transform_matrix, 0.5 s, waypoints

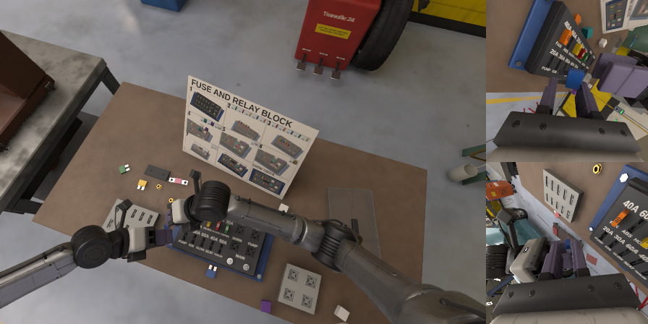R 334 157 1015, 0 71 -70, -1 -70 -71, 19. L 293 197 987, 0 -71 -70, -1 -70 71, 33. Base. Head -11 69. Camera 215 -11 1660, 36 -7 -93, -20 -98 0
right matrix: 1.000 -0.006 0.002 0.334 -0.006 -0.704 0.711 0.157 -0.002 -0.711 -0.704 1.015; gripper: 0.019
left matrix: 1.000 -0.010 -0.003 0.293 -0.009 -0.705 -0.710 0.197 0.005 0.710 -0.705 0.987; gripper: 0.033
base: 0.000 0.000 0.000
head: -0.197 1.199

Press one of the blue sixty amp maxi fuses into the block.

right matrix: 1.000 -0.006 0.002 0.333 -0.005 -0.704 0.711 0.179 -0.003 -0.711 -0.704 0.993
left matrix: 1.000 -0.015 -0.005 0.293 -0.015 -0.709 -0.705 0.198 0.007 0.705 -0.709 0.987; gripper: 0.000
head: -0.198 1.199
